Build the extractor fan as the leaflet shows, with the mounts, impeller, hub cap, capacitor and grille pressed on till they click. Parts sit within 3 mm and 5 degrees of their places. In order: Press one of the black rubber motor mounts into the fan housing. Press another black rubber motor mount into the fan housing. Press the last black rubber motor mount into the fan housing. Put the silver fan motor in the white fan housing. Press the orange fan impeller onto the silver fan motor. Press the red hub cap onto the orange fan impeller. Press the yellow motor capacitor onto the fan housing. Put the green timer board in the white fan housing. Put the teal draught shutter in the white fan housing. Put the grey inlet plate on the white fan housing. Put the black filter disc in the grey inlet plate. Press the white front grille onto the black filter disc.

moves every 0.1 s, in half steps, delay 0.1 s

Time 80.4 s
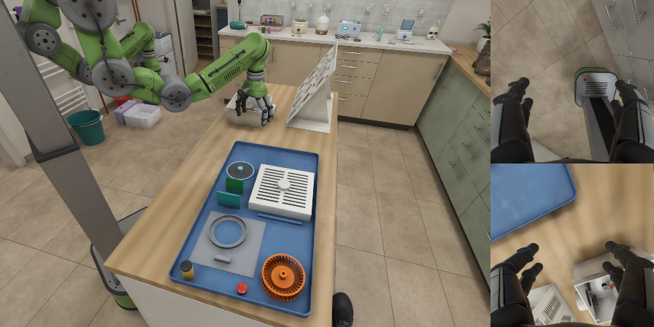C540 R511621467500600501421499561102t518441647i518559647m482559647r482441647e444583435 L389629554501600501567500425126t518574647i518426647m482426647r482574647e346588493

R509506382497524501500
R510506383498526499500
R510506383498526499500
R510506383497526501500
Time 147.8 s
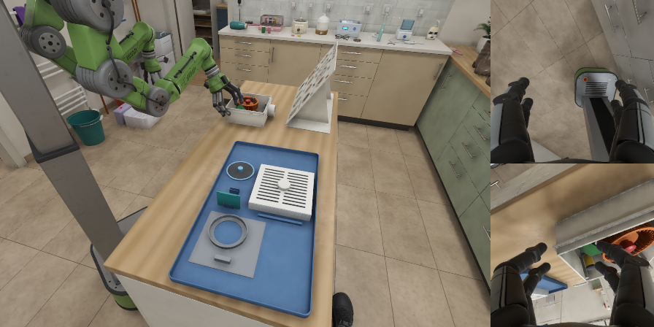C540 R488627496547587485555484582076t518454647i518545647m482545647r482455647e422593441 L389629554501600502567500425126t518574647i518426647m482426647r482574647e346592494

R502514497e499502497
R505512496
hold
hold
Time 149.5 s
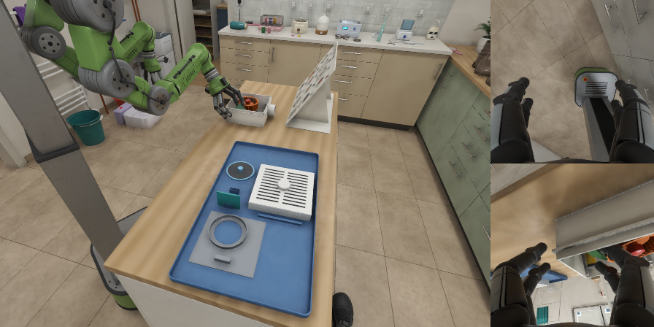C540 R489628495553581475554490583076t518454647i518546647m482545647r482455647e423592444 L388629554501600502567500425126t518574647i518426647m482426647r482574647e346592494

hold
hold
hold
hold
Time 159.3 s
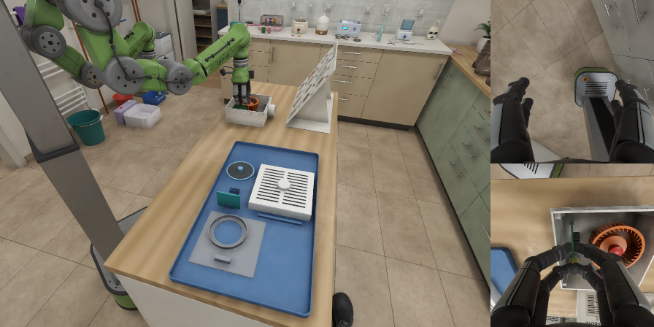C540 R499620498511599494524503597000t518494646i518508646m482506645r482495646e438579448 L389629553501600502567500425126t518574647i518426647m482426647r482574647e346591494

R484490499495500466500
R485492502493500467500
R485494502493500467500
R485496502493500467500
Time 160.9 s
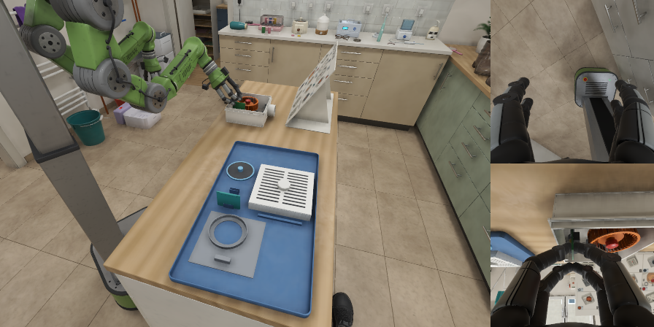C540 R493618499564575484524501597000t518494646i518508646m482506645r482495646e421590442 L389629554501600502567500425126t518574647i518426647m482426647r482574647e346591494

R499504497
R499506497
R499506497
Re499490494
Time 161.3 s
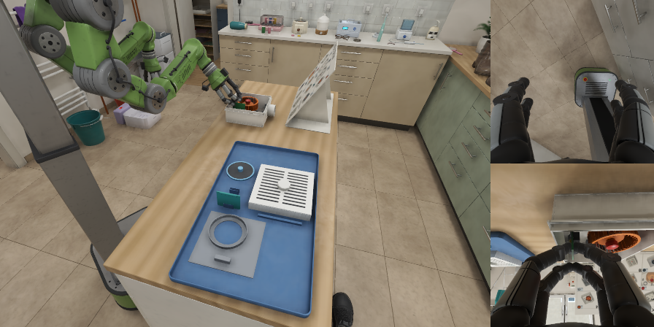C540 R493619499565574483524501597000t518494646i518508646m482506645r482495646e420590441 L388629554501600502567500425126t518574647i518426647m482426647r482574647e346591494

R498502499
R498504499
R499504497
R499502497
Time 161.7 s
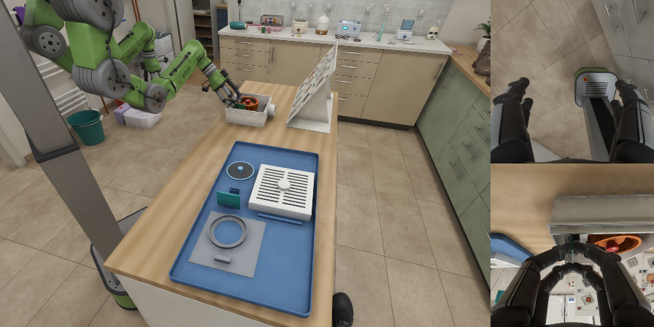C540 R493620499565574483524501597000t518494646i518508646m482506645r482495646e420590441 L388629554501600502567500425126t518574647i518426647m482426647r482574647e346591494

hold
hold
hold
R500500500496500502500
R501502503491500504500
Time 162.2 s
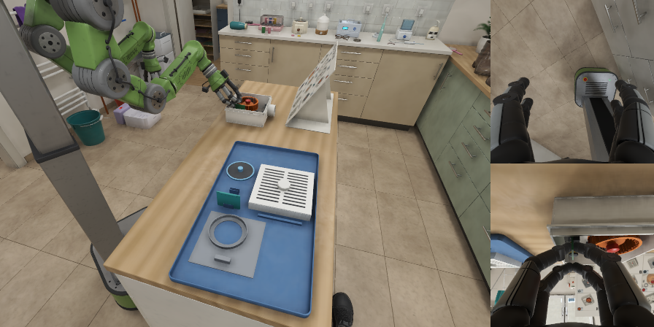C540 R493621499565574483524502597000t518494646i518508646m482506645r482495646e421589442 L388629554501600502567500425126t518574647i518426647m482426647r482574647e346591494

R501502506486500503500
R501506506483498504500
R501506506483500504500
R501506503485500505500
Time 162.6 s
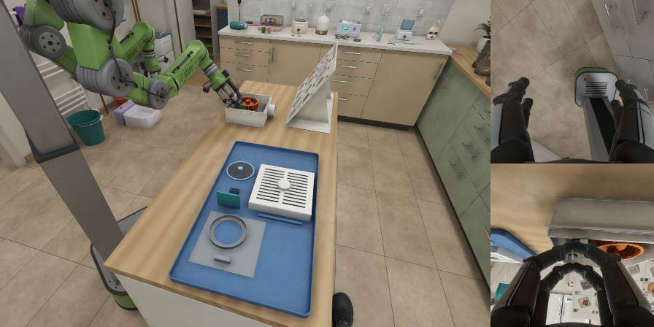C540 R493622501563574476523512597000t518494646i518508646m482506645r482495646e422588446 L389629554501600502567500425126t518574647i518426647m482426647r482574647e346591494

R500504500486500503500
R498504499489500502500
R500502500
R500502500497500501500
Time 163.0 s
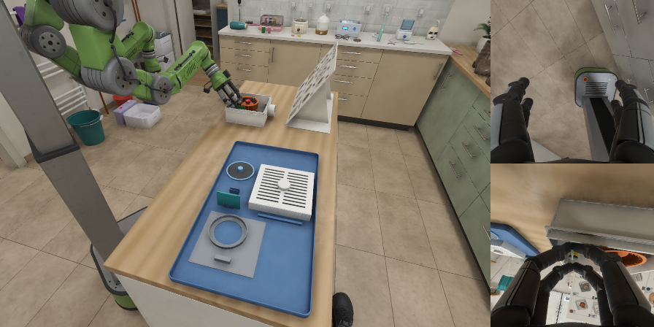C540 R493623501561573469523521595000t519494646i518507646m482506645r482495646e424586450 L388629554501600502567500425126t518574647i518426647m482426647r482574647e346591494

R499502497499500502500
hold
hold
hold
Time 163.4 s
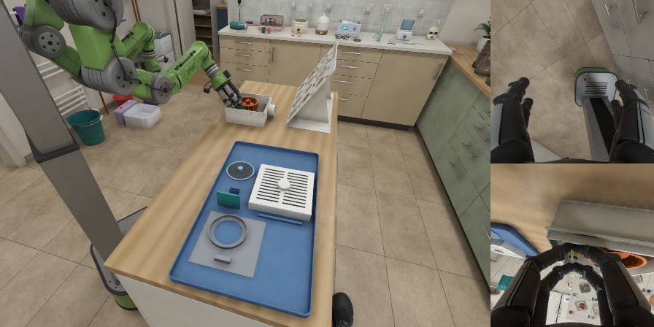C540 R493623501561573468523522595000t519494646i518507646m482506645r482495646e424585451 L388629554501600502567500425126t518574647i518426647m482426647r482574647e346591494

Rt500510495i500486494m500487494r500513494
Rt500504498i500495498m500495498r500505498
Rt500499500i500501500m500501500r500499500
Rt500499500i500501500m500501500r500499500
Rt500498500i500502500m500502500r500498500
Rt500498500i500502500m500502500
Ri500502500r500498500
Ri500501500
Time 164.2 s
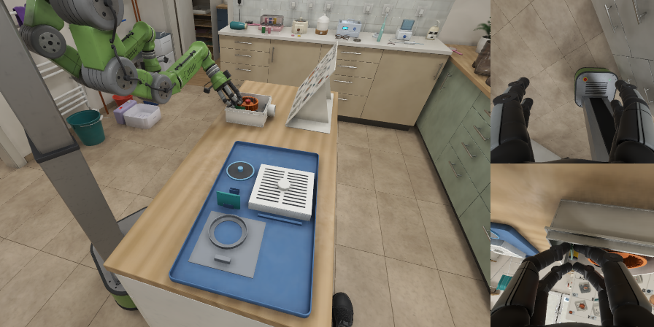C540 R493623501561573469523522595004t519490647i518510646m482509646r482492646e424586451 L388629554501600502567500425126t518574647i518426647m482426647r482574647e346591494

Rt500499500
Rr500499500
Rm500501500r500498500
R498494499m500502500
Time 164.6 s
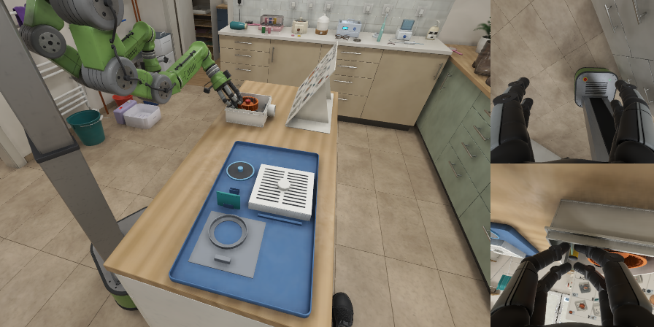C540 R493623501561573469523522595006t519489647i518511646m482509646r482491646e424586451 L388629554501600502567500425126t518574647i518426647m482426647r482574647e346591494

R499486497
R502480497504502509500i500501500
R508476495507504519500r500499500
R510478495509506527500
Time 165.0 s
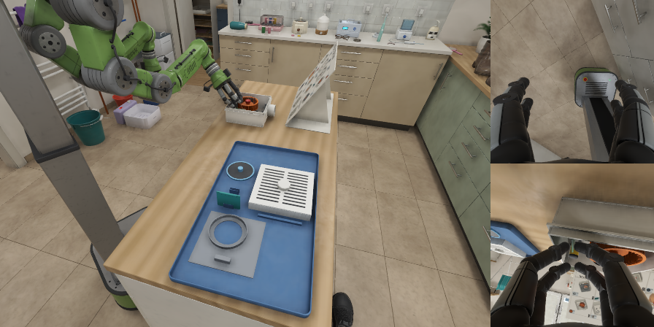C540 R493621501559574469523522595006t519489647i518511646m482511646r482489646e424585451 L388629554501600502567500425126t518574647i518426647m482426647r482574647e346591494

R510480492511506531500
R510484492513506535500
R511488490512506536500
R511492490512508536500
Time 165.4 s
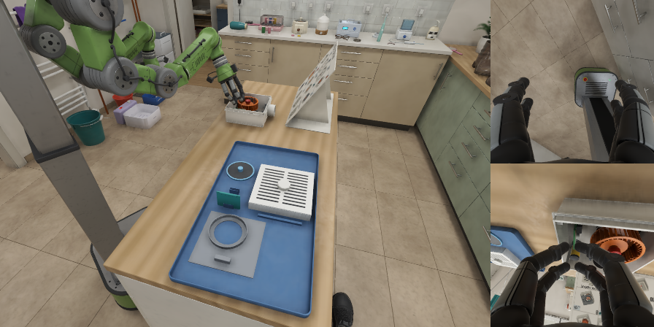C540 R495618500538589474522518596007t519489647i518512646m482511646r482488646e432579453 L389629554501600502567500425126t518574647i518426647m482426647r482574647e346591494

R510496492512508536500
R510498492512508536500
R508500491512506536500
R507500493513506532500
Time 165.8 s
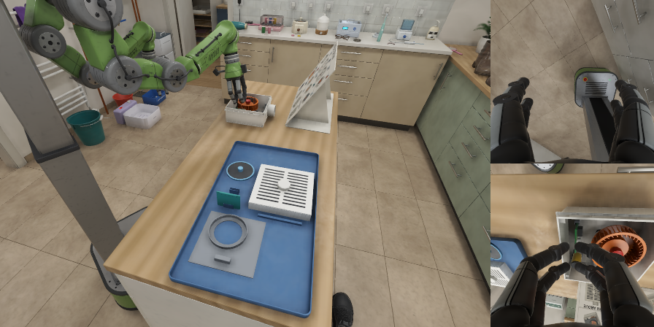C540 R497618499512597481523516596007t519489647i518512646m482511646r482488646e440573454 L389629554501600502567500425126t518574647i518426647m482426647r482574647e346591494

R505502496512506526500
R502500497506504516500
hold
hold
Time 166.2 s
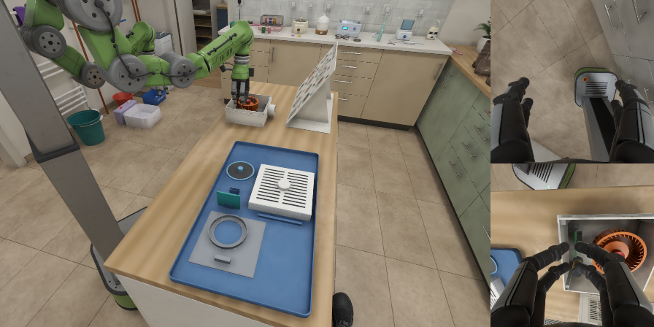C540 R497619498496599487524514596007t519489647i518512646m482511646r482488646e445571453 L389629554501600502567500425126t518574647i518426647m482426647r482574647e346591494

hold
R503492476t500497499i500502500m500503500r500498500
R510488447t500492499i500507500m500508500r500493500
R518490416503500499500t500493500r500493500
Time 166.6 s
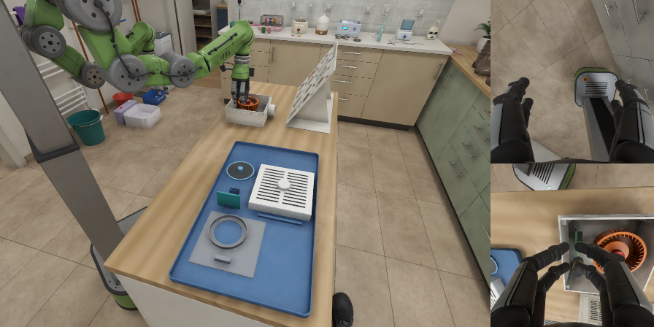C540 R498618496497599487524514596009t519487646i518513646m482513646r482488646e444571450 L388629554501600501567500425126t518574647i518426647m482426647r482574647e346591494

R523498396
R524502387503498499500
R523504389503498499500t500499500i500501500
R519506389503500499500
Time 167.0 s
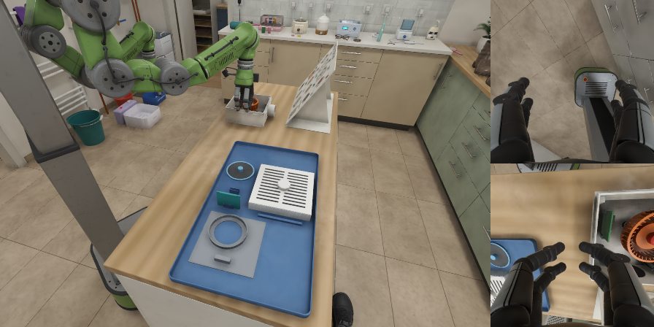C540 R503617475497599490523511597021t519482647i518518646m482519646r482481646e441574438 L389629553501600502567500425126t518574647i518426647m482426647r482574647e346591494

R513508387
R506506387503500499500
R501504387
R498504385
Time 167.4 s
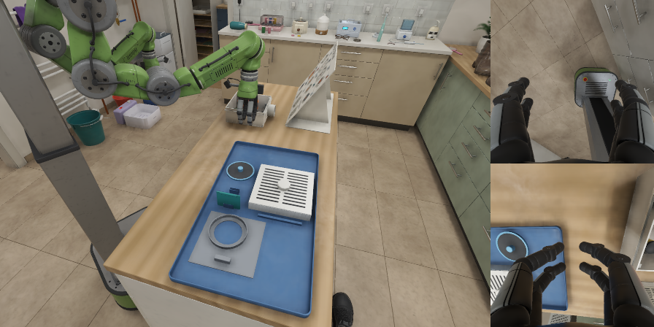C540 R505619452498600493523508597022t519481646i518519646m482519646r482481646e435577428 L389629554501600501567500425126t518574647i518426647m482426647r482574647e346591494

R495504385500498500500
R494504387503498499500
R495506385503500499500
R493506384
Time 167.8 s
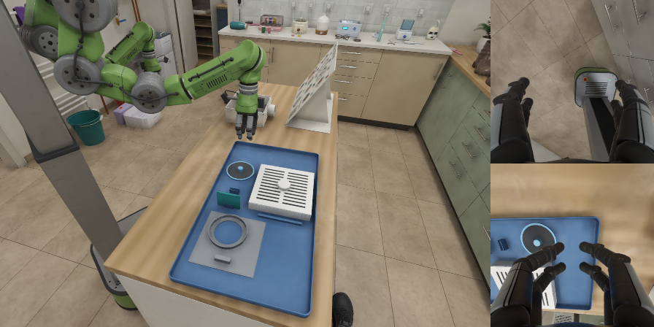C540 R504620429498600495522505597022t519481646i518519646m482519646r482481646e430578420 L389629553501600502567500425126t518574647i518426647m482426647r482574647e346591494

R490506382501500498500
R483506385
R478504386503498499500
R472502387
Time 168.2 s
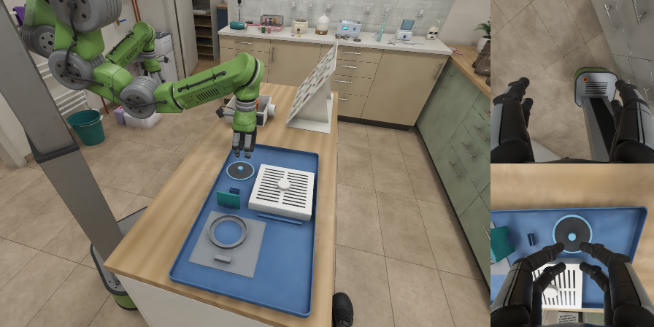C540 R503621408499600497522503597022t519481646i518519646m482519646r482481646e427578417 L389629553501600502567500425126t518574647i518426647m482426647r482574647e346591494

R468502390501500498500
R466502393501500498500
R464502396
R469502411502500501500
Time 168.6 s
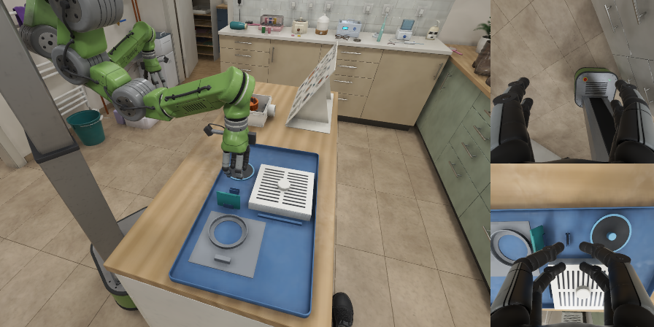C540 R496622383500600500522500598022t519481646i518519646m482519646r482481646e425578412 L389629553501600502567500425126t518574647i518426647m482426647r482574647e346591494

R476504433
R488502464
R496500488
Re492476505
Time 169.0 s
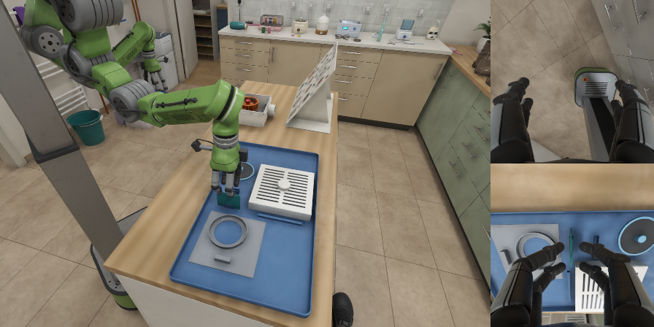C540 R492622372500600501522499598022t519481646i518519646m482519646r482481646e425577409 L389629553501600502567500425126t518574647i518426647m482426647r482574647e346591494

hold
R497498501
hold
hold
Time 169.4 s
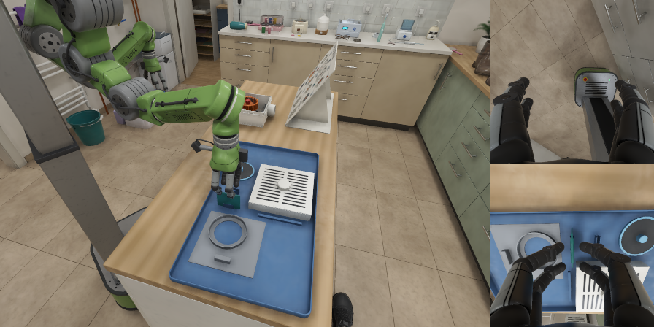C540 R492622372499600500522500598022t519481646i518519646m482519646r482481646e425576410 L389629553501600502567500425126t518574647i518426647m482426647r482574647e346591494

hold
hold
R499498502
Re495488504
R497498501
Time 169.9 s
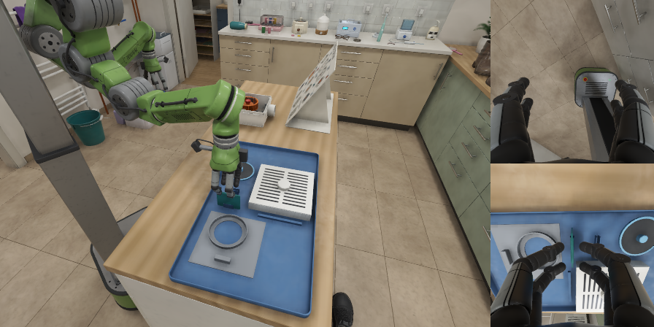C540 R492622372499600500522500598022t519481646i518519646m482519646r482481646e425575410 L389629553501600502567500425126t518574647i518426647m482426647r482574647e346591494

hold
hold
R502512501
R504526505500502500500
R504530505
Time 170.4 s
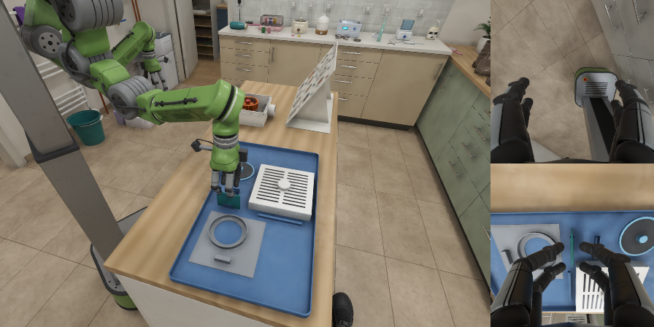C540 R492623372499600500522500598022t519481646i518519646m482519646r482481646e425575410 L389629553501600502567500425126t518574647i518426647m482426647r482574647e346591494

R501524503
R500514500
hold
hold
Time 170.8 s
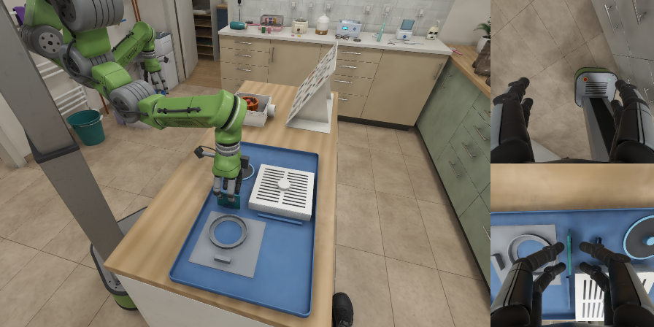C540 R493629372499600500523500597022t519481646i518519646m482519646r482481646e425578410 L389629553501600502567500425126t518574647i518426647m482426647r482574647e346591494

hold
Rt500505500i500495500m500496500r500504500
hold
Rt500505500m500496500r500504500
Rt500505500i500495500m500496500r500505500
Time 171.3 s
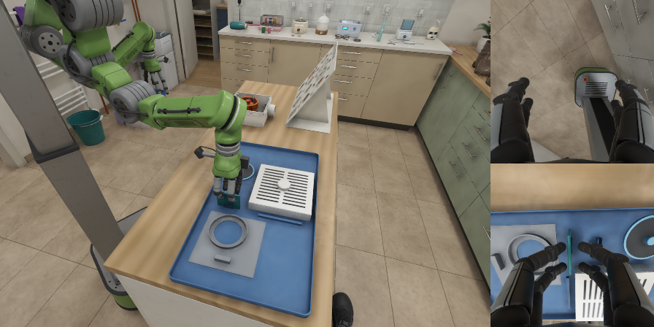C540 R493628372499600500523500597014t519485646i518515646m482516646r482484646e425578410 L389629553501600502567500425126t518574647i518426647m482426647r482574647e346591494

Rt500505500i500495500m500496500
Rt500505500i500495500m500496500r500505500
Rt500505500i500495500m500496500r500505500
Rt500499500i500495500m500496500r500505500
